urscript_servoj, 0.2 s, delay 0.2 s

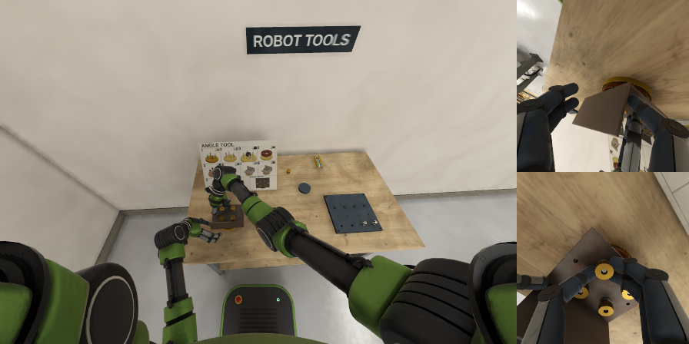R joints -37 41 43 38 -97 72, 507 188 70, 0 -1 -100, 82 -57 0, 16, tips 0 -16 145, 12 18 146, -12 15 146. L joints 21 -23 121 20 -64 -148, 393 210 87, 17 -61 -77, 76 58 -29, 69, tips 0 44 145, 12 -42 146, -12 -42 147. Torso joints 707. Base. Head 0 52. Camera 108 2 887, 62 0 -78, 0 -100 0
servoj([-0.6510, 0.7077, 0.7535, 0.6596, -1.6891, 1.2582]) # right
rq_move(224) # right
set_thumb([0.000, -0.016, 0.145]) # right
set_index([0.012, 0.018, 0.146]) # right
set_middle([-0.012, 0.015, 0.146]) # right
servoj([0.3614, -0.3976, 2.1125, 0.3432, -1.1245, -2.5883]) # left
rq_move(115) # left
set_thumb([0.000, 0.044, 0.145]) # left
set_index([0.012, -0.042, 0.146]) # left
set_middle([-0.012, -0.042, 0.147]) # left
set_torso([0.707])
set_base([0.000, 0.000, 0.0000])
set_head([0.0008, 0.9009])

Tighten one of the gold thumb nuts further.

servoj([-0.6593, 0.4929, 1.1209, 0.6196, -1.2766, 2.0136]) # right
rq_move(254) # right
set_thumb([0.000, 0.002, 0.137]) # right
set_index([0.012, 0.003, 0.141]) # right
set_middle([-0.012, 0.002, 0.141]) # right
servoj([0.3601, -0.3960, 2.1106, 0.3420, -1.1242, -2.5868]) # left
set_thumb([0.000, 0.043, 0.146]) # left
set_index([0.012, -0.043, 0.147]) # left
set_middle([-0.012, -0.043, 0.147]) # left
set_base([0.000, 0.000, -0.0001])
set_head([-0.0006, 0.9005])
